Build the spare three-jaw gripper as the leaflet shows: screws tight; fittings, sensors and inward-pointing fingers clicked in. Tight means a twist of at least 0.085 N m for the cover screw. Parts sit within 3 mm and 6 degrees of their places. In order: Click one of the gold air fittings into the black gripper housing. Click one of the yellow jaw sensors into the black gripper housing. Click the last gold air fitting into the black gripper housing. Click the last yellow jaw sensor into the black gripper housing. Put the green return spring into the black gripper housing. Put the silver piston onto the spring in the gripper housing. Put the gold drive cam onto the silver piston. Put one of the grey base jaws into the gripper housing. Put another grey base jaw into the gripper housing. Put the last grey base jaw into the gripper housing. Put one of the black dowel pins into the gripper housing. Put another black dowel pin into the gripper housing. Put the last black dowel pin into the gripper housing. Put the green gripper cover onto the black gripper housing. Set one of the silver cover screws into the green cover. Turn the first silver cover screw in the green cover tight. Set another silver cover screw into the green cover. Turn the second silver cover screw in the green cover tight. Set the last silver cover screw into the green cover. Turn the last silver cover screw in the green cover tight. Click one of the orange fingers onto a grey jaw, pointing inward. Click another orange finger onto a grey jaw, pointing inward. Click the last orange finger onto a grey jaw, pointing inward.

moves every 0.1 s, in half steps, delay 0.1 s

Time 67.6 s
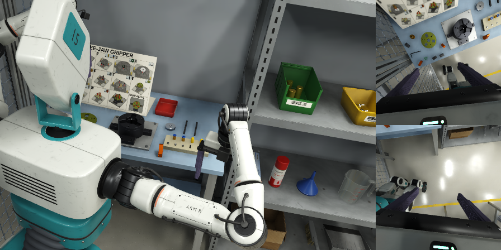C536 R547690434500600500593500463128e552656367 L405664543499600500593501462128e347630510

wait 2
R499504504502502501500
R496508507502504504500e505512504
R494514513503508505500e508520509
R492518519502510507500e511522515
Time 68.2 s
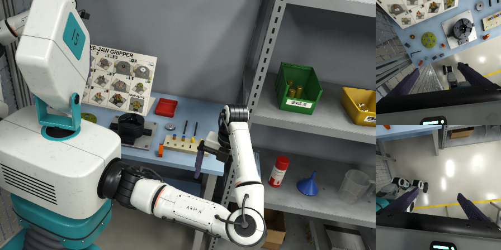C536 R546692436497600501592503460128e553658367 L405664543499600500593501462128e347630510

R488522524504510508500e513526522
R484524531504512508500e515530526
R481524539502512510500e518526534
R477524543501512508500e518526541
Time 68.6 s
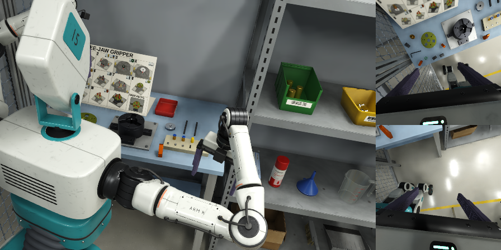C536 R543697442491600503588510453128e556664373 L405664543499600500593501462128e347630510

R474520546500512506500e518522544
R473518545499510504500e515514547 Le500498500
R473514545499510502500e514504548
R473510548497512497500e513496553 Le498498499
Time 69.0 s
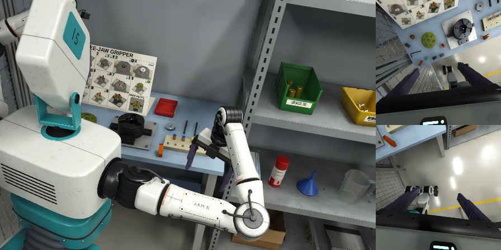C536 R537701452488599504583512445128e560667384 L405664543499600500593501462128e347629510

R475510542495510496500e509490552
R480506536497510495500e505486544
R483504530496508492500e503480539
R488500524498508490500e501476533
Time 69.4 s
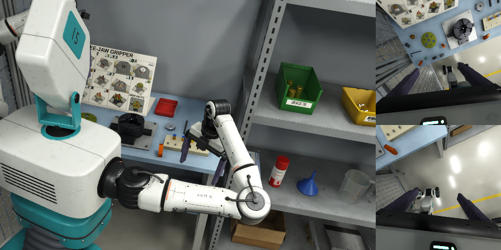C536 R532703460493600501579506439128e561664395 L405664543499600500593501462128e347629510

R492498519499508492500e499478526
R496500515498506493500e500484521
R497500510500504494500e499486517
R499500507500504497500e499490507
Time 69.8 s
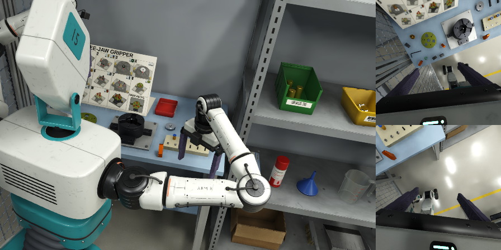C536 R531702464499600500576501435128e561660400 L405664543499600500593501462128e347629510

hold
R500500500
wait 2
B500500499
B500500495
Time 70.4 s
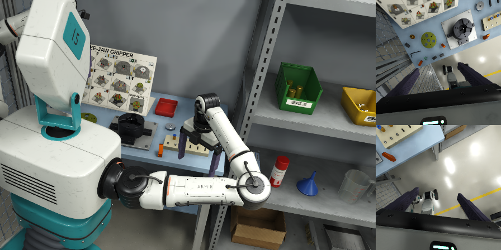C536 R531702464499600500575500434128e561659400 L405664543499600500593501462128e347629510

B500500488
B500500481
B500500474
R501500498 B500500467
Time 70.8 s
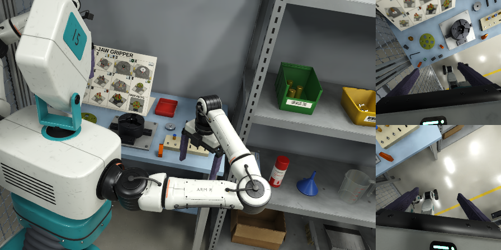C536 R533702460499600500572500431128e560659392 L411664543499600500591501459128e352630514

L503500500 B500500460
B500500454
B500500449
B500500443
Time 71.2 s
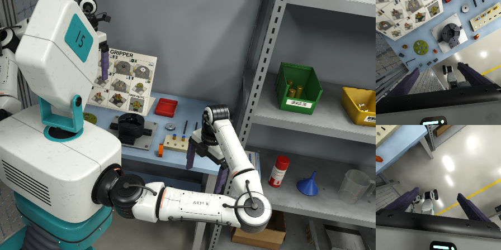C536 R538702445499600500563501422128e556659374 L428664544499600500585501447128e367629523

B500500438
R501500498 B500500434
B500500430
B500500426
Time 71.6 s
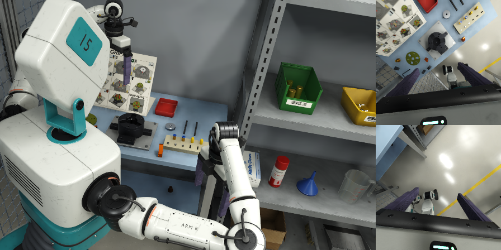C536 R542702423499600500547501412128e546660348 L453664541499600500573501432128e390629532

R498500499498500499500 L501500498 B500500422
B500500420
B500500418
B500500417
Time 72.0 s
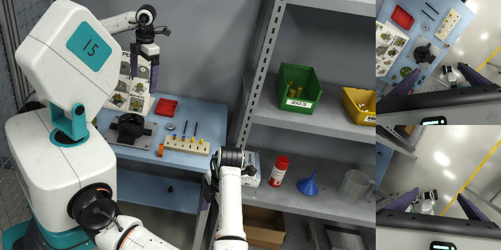C536 R541702394500600500525500403128e526659321 L482664530499600500555501417128e420629536

B500500417
B500500417
B500500417
B500500418
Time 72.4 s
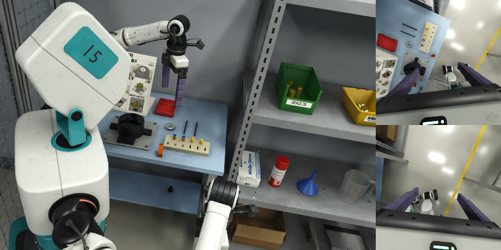C536 R532702365500600500499500400128e500659298 L510664511499600501532501405128e451629533

B500500420
B500500422
B500500425
B500500429
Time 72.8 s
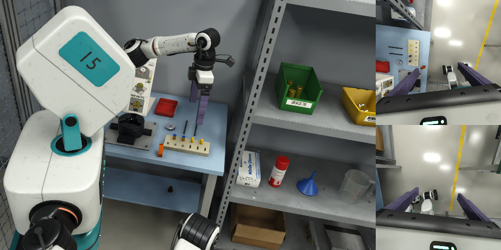C536 R517702341500600500475500403128e470659283 L531664488500600501508501400128e479629524

B500500433
B500500437
B500500442
B500500447
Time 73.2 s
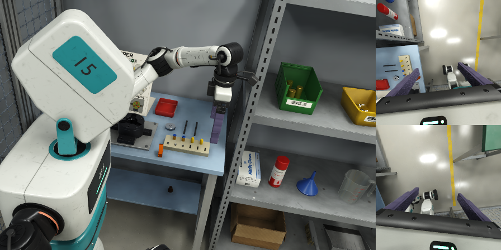C536 R501702323500600500456500410128e444659277 L544664465500600501488501401128e499629511

R502500501 L500500503 B500500453
R502500501500500500500 B500500460
B500500466
B500500472
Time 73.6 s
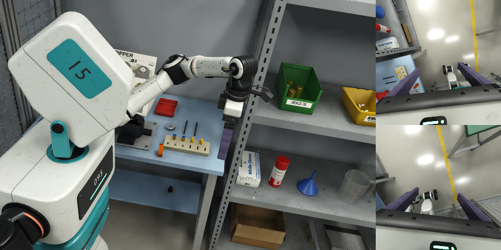C536 R488702314500600500445500417128e426659275 L550664448500600501475501403128e511629501

B500500479
B500500487
R502500501 L500500503 B500500494
B505500498
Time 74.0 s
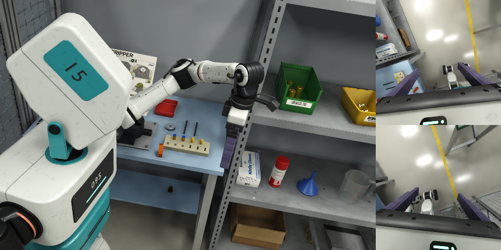C536 R482702310500600500440500420128e420659275 L551664441500600501470501405128e514629497

B516500500
B529500500
B542500500
B552500500
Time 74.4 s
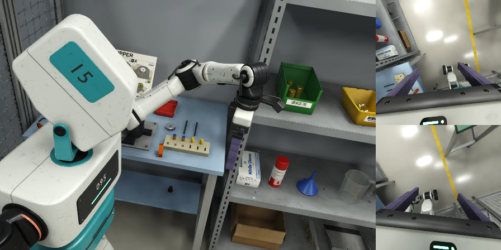C536 R490702308500600500440500420128e431659272 L559664439501600501469501405128e525630494

B559500500
B561500500
B560500500
B555500500
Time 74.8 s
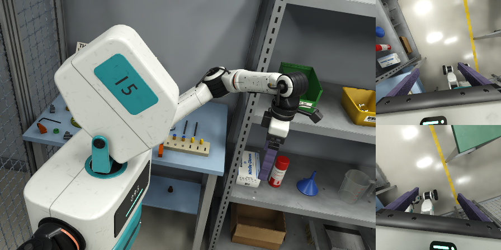C536 R515702300500600500440500420128e456659264 L584664431500600501469501405128e550630486

B547500500
B536500500
B524500500
B510500501
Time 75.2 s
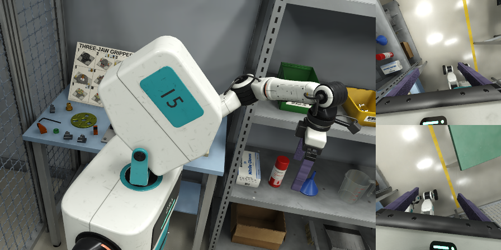C536 R534703294499600500440500420128e472659259 L603664425500600501469501405128e566630480

B502500503
B500500508
B503500514
B505500521
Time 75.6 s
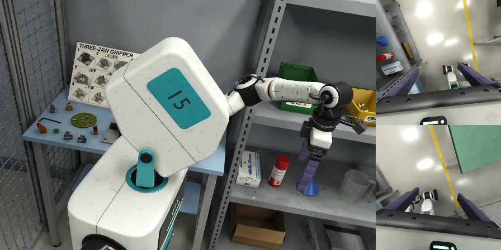C536 R536702295500600500441500419128e476659258 L603664427500600501471501404128e565630482

R503500500 B507500527
L499500502 B509500533
R502500501 B510500539
L502500501 B511501544
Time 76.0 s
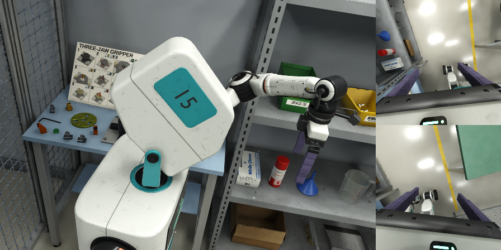C536 R548702299500600500449500414128e493659258 L603664437500600501480501402128e559630490

B512501549
L499500502 B513501554
B514501560
B515501564
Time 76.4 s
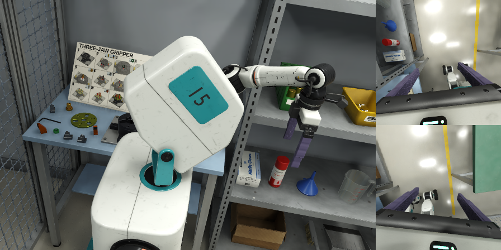C536 R568702311499600500463500407128e521659262 L600664455500600501495501400128e548630501

L500500503 B515501568
B516501571
B517501574
R502500501500498500500 B518501577
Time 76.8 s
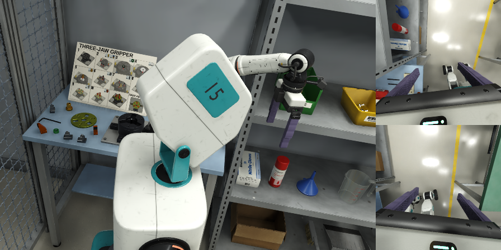C536 R591702331499600500483500401128e556659273 L592664479500600501516501401128e531630513

B519501580
B520501582
B520502583
B519502584
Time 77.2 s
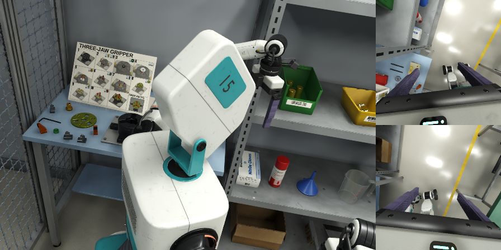C536 R612702359499600500508500400128e593659295 L577664503500600501540501408128e509630521

R499498502 B519502584
B520501585
B520501584
B520501583
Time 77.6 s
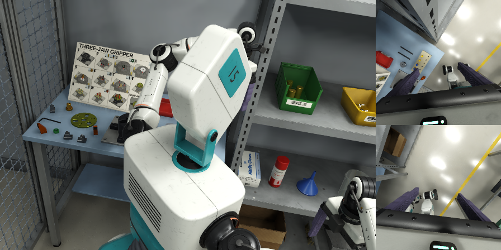C536 R625702394499600500534500406128e624659327 L555664524500600500562501421128e485630524

B519502582
B519502580
B518501578
B517501575
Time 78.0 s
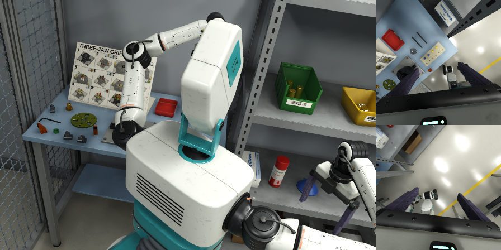C536 R629702429499600499556500417128e644659364 L529664538500600500579500439128e462630521

B517501572
B516501568
R500500500 B515501564
B514501560
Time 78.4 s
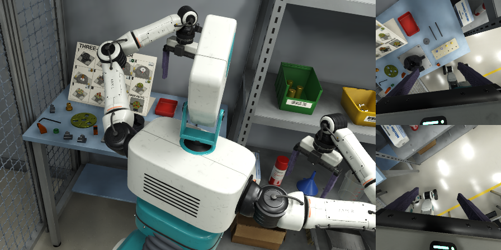C536 R626702460499600499572500431128e654659398 L505664545500600500591500457128e443630514

B513501556
B512500551
R501500498 B511500545
L501500498 B509500540
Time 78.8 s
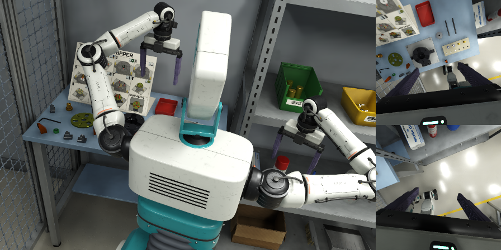C536 R619702482500600499583500444128e657659425 L485664546500600500596500473128e430630506

L503500500 B508501534
B507500528
B505500522
B503500516
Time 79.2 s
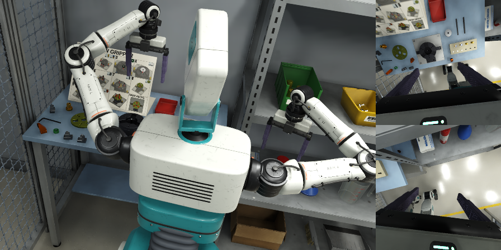C536 R613702495500600499588500452128e657659440 L474664546500600500598500483128e424630501

R500500497 L501500498 B502500509
R500500497500502500500
hold
hold
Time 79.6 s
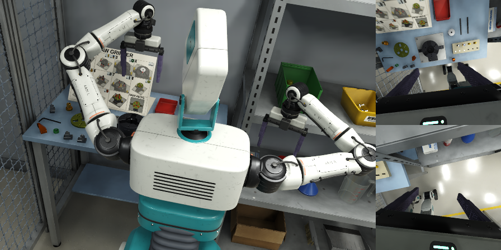C536 R612702498500600499588500453128e657659442 L472664545499600500599501485128e423630500

hold
hold
hold
L512518502500494500460e501496498
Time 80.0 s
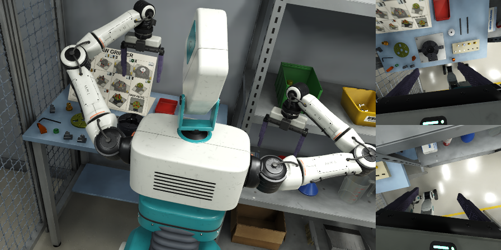C536 R612702498500600499588500453128e657659442 L472664545499600500599501485128e423630500

L526540503500486500460e503492497
L542562506500480500460e510488498
L552578510500474500500e516498509
L556588511500470500500e520510520
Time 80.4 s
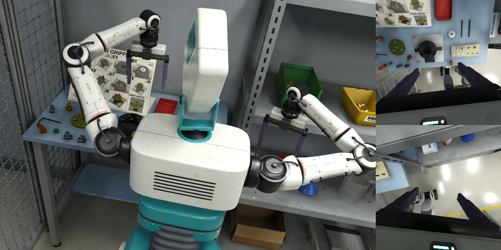C536 R612702498500600499588500453128e657659442 L480676546499600500600501499107e425628500

L558594512501468498460e522518527
L559594511501468498460e525522529
L559592508501468498467e530528533
L560592506501470498500
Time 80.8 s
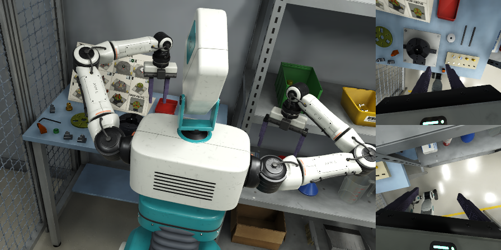C536 R612702498500600499588500453128e657659442 L493697548498600500597502524034e431633507

L559592508500470497500
L558592509501468498500
L559590511501468498500
L555586510501470498500
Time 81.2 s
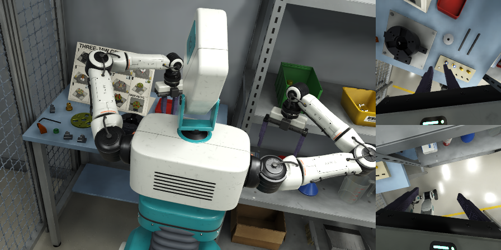C536 R612702498500600499588500453128e657659442 L506717550499600499589501546034e441640514

L545580506501472498500
L529562503501478498500e528520513
L513544500501486498500
L503522500
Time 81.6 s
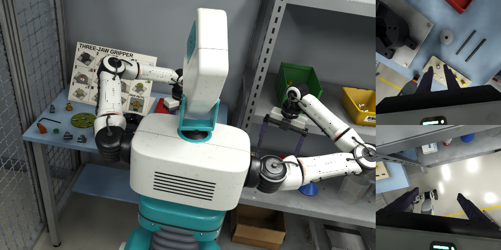C536 R612702498500600499588500453128e657659442 L512731551499600500580501560034e448645518

L498508499500498500500
hold
hold
hold
L500514497
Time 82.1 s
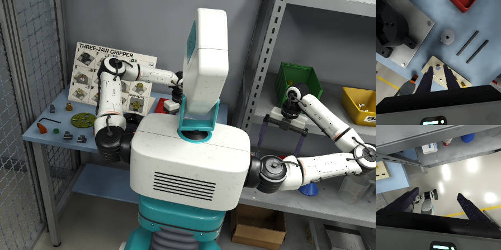C536 R612702498500600499588500453128e657659442 L512732550499600500579501561034e448645518

L500528494
L498534496
L500528500
L500520500
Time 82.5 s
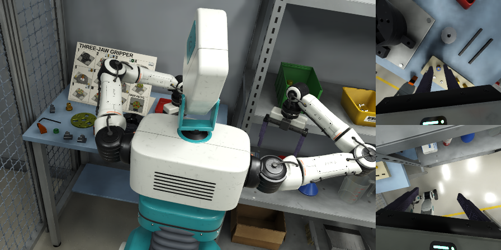C536 R612702498500600499588500453128e657659442 L512738550499600499579501561034e448648519

hold
L500502500
L500500500501500498466
hold
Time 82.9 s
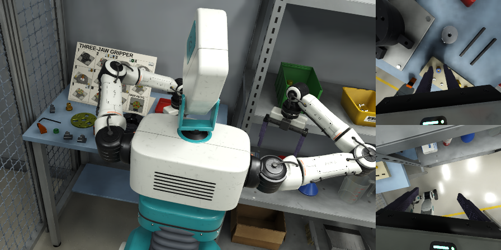C536 R612702498500600499588500453128e657659442 L512740550499600500579501561034e448649519

hold
hold
hold
hold
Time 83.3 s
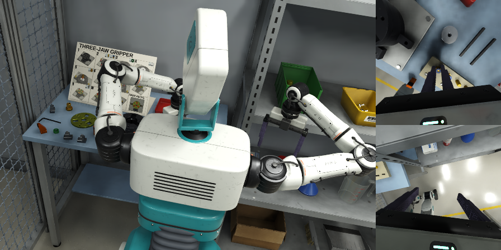C536 R612702498500600499588500453128e657659442 L512740550500600500579500561015e448649519

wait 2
L500482500
L497460500
L483446496
L463444487499500502500
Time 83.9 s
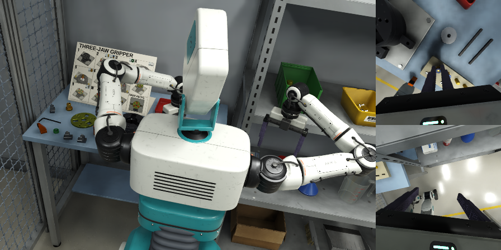C536 R612702498500600499588500453128e657659442 L511734550500600500579500561015e446645518

L438454484e441472474
L415466480e422478465
L404472477e414486459
L406472475e415494455
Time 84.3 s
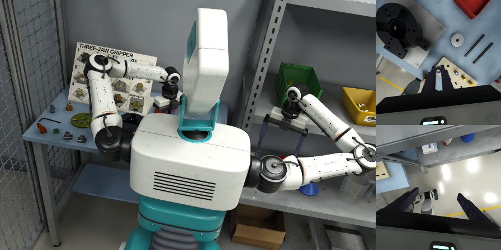C536 R612702498500600499588500453128e657659442 L496725546500600500579500561015e430641510

L406472475e419498450
L403474478e422504447
L405474480e429508445
L412478480
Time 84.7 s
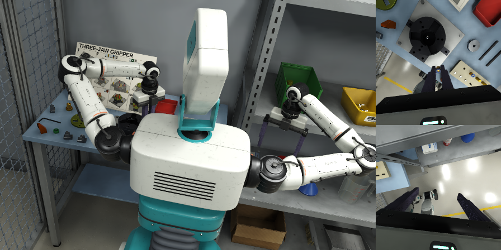C536 R612702498500600499588500453128e657659442 L476719541500600500579500561015e412641498

L438506487
L467538493
L488558498
L498558499
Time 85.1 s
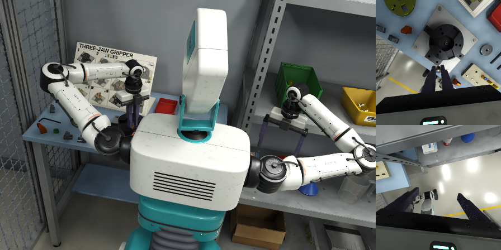C536 R612702498500600499588500453128e657659442 L465722538499600500579501561015e406646494

L501548498
L501536498
L500522500
hold
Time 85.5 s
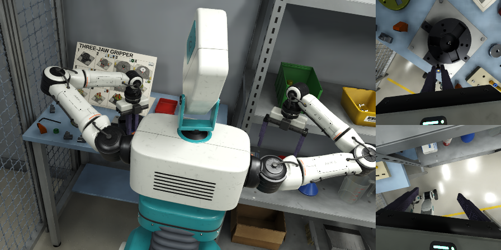C536 R612702498500600499588500453128e657659442 L465732538499600500579501561015e406649495

hold
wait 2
L500500500
L498502499
L498504499
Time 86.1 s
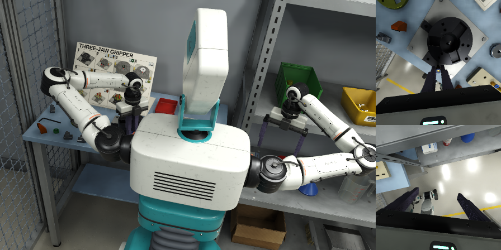C536 R612702498500600499588500453128e657659442 L464732538499600500579501561015e406649495

L498506499
L498506499
L499506502
L499506502e500498500
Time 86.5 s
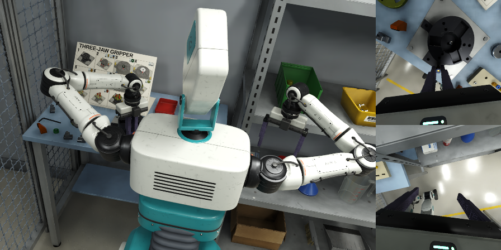C536 R612702498500600499588500453128e657659442 L464734538499600500579501561015e405650495

L500508500e502498501
L503510500e502498501
L500510500
L500510500
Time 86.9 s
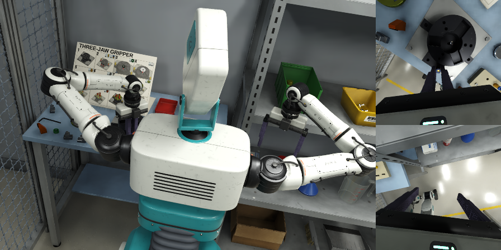C536 R612702498500600499588500453128e657659442 L464736538499600500579501561015e406650496

L500510500
L500510500
L500510500
L500510500
